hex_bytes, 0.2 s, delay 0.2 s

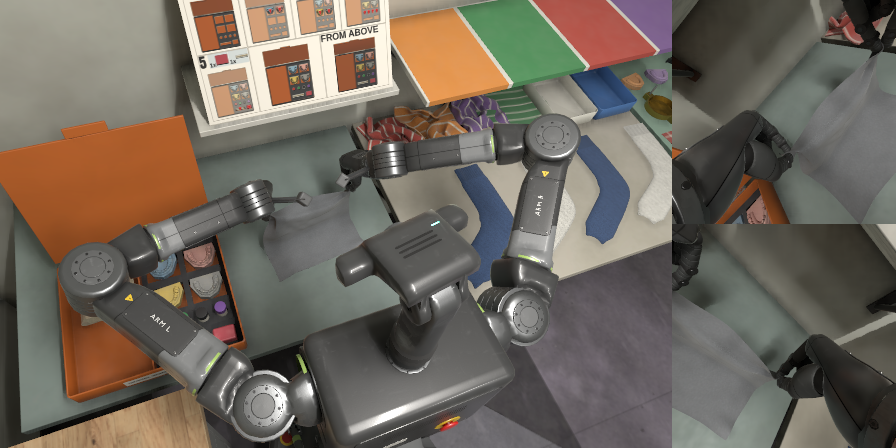R 102 963 684, 2 100 -5, -50 5 86, 0, tips 11 42 124, 18 50 125, 6 45 62, -10 43 56, -22 42 51. L -101 975 602, 1 100 -5, 10 -5 -99, 0, tips 15 -39 122, 17 -54 124, 7 -45 63, -10 -43 56, -22 -42 51. Base. Camera 1901, 6 86 51, 100 -7 0

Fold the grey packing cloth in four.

7EA89985A8778137FCFFF8008008008008008008008008008008008008008008007DA76785078A81E802FFF800800800800800800800800800800800800800800800800800800
